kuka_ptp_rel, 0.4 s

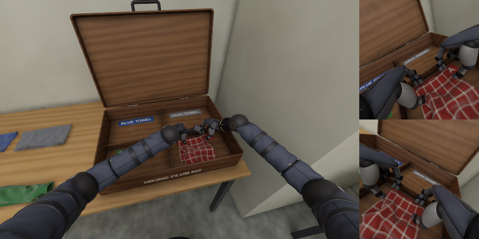R joints 39 32 -46 84 54 -52 16, 611 -127 90, -6 29 -96, 94 35 5, 28, tips 15 26 124, 24 68 126, 6 68 125, -10 40 66, -21 39 59. L joints 41 14 -60 88 13 -67 71, 589 -26 90, 7 -29 -95, -100 -8 -5, 28, tips 15 -25 124, 24 -68 126, 6 -69 125, -10 -40 66, -21 -39 59. Torso joints 773. Base. Head 0 45. Camera 133 0 687, 71 0 -71, 0 -100 0

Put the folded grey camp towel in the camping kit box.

R: PTP_REL {A1 0.08, A2 -0.09, A3 -0.02, A4 -0.08, A5 -0.02, A6 -0.10, A7 0.03}
R: GRIP(27.5)
L: PTP_REL {A1 0.03, A2 -0.01, A3 0.03, A4 -0.22, A5 0.12, A6 0.16, A7 -0.09}
L: GRIP(28.3)
